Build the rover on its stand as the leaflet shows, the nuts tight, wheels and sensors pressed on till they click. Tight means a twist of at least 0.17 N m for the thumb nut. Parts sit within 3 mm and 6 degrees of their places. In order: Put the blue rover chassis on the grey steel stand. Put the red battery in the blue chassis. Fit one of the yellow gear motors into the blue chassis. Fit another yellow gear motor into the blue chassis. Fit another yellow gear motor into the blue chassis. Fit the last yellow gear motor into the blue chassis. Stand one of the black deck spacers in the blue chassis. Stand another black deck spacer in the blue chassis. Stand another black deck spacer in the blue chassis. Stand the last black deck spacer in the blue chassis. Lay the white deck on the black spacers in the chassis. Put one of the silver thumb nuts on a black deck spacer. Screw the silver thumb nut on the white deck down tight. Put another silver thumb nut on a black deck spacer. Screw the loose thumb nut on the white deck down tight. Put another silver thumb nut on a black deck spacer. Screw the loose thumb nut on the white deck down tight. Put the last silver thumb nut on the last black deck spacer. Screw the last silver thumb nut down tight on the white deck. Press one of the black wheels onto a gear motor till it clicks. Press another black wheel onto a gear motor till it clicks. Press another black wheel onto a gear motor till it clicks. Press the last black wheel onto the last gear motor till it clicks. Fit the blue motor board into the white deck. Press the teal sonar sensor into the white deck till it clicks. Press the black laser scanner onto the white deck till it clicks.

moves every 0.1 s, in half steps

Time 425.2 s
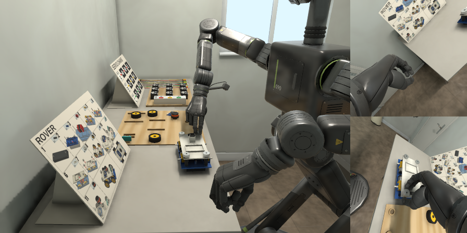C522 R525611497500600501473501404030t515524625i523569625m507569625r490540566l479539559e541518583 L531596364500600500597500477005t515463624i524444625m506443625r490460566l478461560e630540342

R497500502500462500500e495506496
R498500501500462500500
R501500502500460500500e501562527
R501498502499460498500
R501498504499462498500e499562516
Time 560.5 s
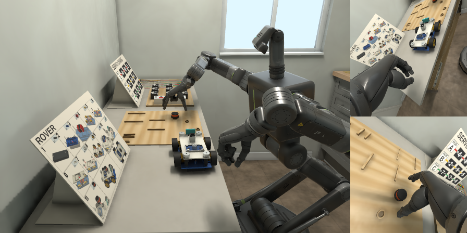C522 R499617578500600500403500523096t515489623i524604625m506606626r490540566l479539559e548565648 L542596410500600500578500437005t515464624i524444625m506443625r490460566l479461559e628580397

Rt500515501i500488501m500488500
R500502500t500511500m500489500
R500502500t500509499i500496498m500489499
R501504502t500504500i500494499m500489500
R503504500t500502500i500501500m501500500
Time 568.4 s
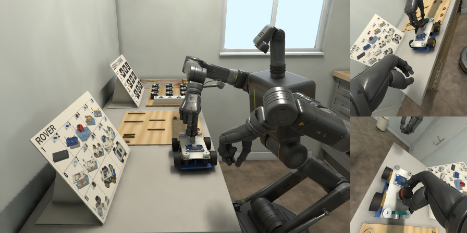C522 R517604481494600497481496402029t514523624i524567625m505569625r490542556l478541551e522562585 L542596410500600500578500437005t515464624i524444625m506443625r490460566l479461559e628579397

R500512503
R498504501
R500498503
R500494503
R500492503
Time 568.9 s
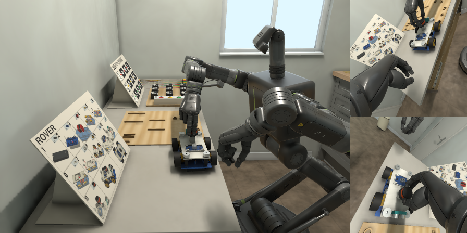C522 R517603481494600499482498402029t514523624i524567625m506569626r490542556l478541551e522561585 L542596409500600500578500437005t515464624i524444625m506443625r490460566l479461559e628579397

hold
hold
hold
R502496503t504532489i498484495m500483493
R502500503t501511498i499495499m500494498
Rt500499500i500501500m500501500
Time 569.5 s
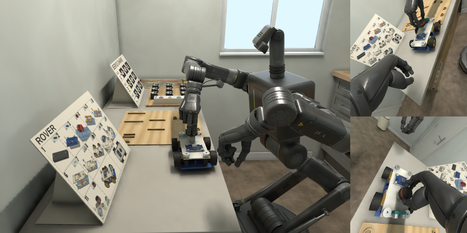C522 R516603481494600498482497402030t514523624i525568625m506569626r490542556l478541551e522561585 L542596409500600500578500437005t515464624i524444625m506443625r490460566l479461559e628579397

Rt500499500
Rt500499500i500501500m500502500
Rt500498500i500502500m500503500
Rt500495500i499505500m500506500r500499501l500499501
R501498502t500490499i499512499m500510499r500497503l501498503
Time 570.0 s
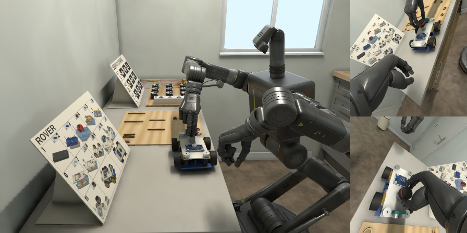C522 R516603481494600499482498402041t514518624i524573626m506575626r490542557l478541552e522561585 L542596409500600500578500437005t515464624i524444625m506443625r490460566l479461559e628579397

R501498502t501491500i499511500m500510500r500498506l501498505
Ri500507500m500506500
Rt501498500r500500503
Rr500500502l500500502
Rt500501500r500500502
Rr500500502l500500502
R502494503r500500502
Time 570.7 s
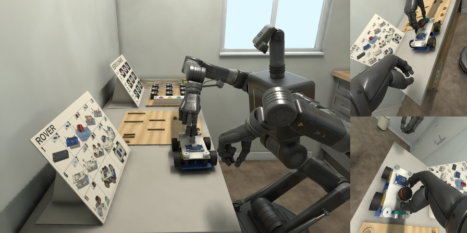C522 R516603481494600499482498402056t515511624i524582626m506583626r490540564l478539558e522561585 L542596409500600500578500437005t515464624i524444625m506443625r490460566l479461559e628579397

R500472507r500500502l500500502
R502448516e508474507
R502434542e509468531
R503436566e510472555
R501440583e510480565
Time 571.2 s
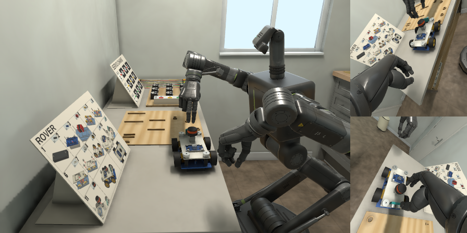C522 R516591490494600499481498402056t515511624i524582626m506583626r490540566l478539560e523556591 L542596409500600500578500437005t515464624i524444625m506443625r490460566l479461559e628580397

R499438584e514480570
R500444578
R501446567
R503470543
R502486519
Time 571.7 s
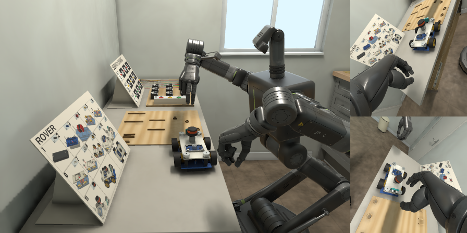C522 R516580505494600498481497402056t515511624i524582626m506583626r490540566l478539560e526553606 L542596410500600500578500437005t515464624i524444625m506443625r490460566l479461559e628579397

hold
R501498502
hold
hold
hold
R502498503
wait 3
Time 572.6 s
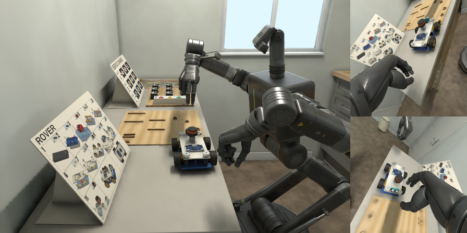C522 R517580506494600499482498402056t515511624i524582626m506583626r490540566l478539560e527553606 L542596409500600500578500437005t515464624i524444625m506443625r490460566l479461559e628579397

R501498504
hold
hold
hold
hold
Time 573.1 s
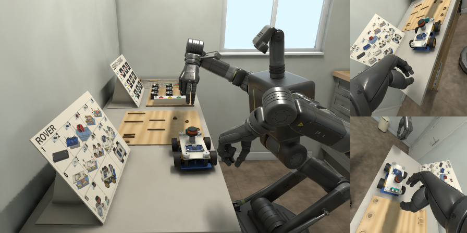C522 R516580506494600499482498402056t515511624i524582626m506583626r490540566l478539560e527553606 L542596409500600500578500437005t515464624i524444625m506443625r490460566l479461559e628579397

hold
hold
hold
hold
hold
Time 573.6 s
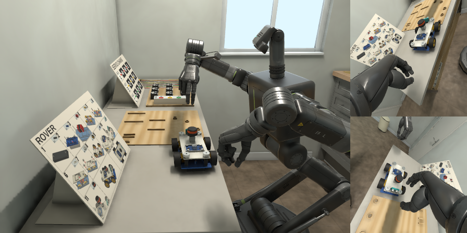C522 R516580506494600499482498402056t515511624i524582626m506583626r490540566l478539560e527553606 L542596409500600500578500437005t515464624i524444625m506443625r490460566l479461559e628579397

done
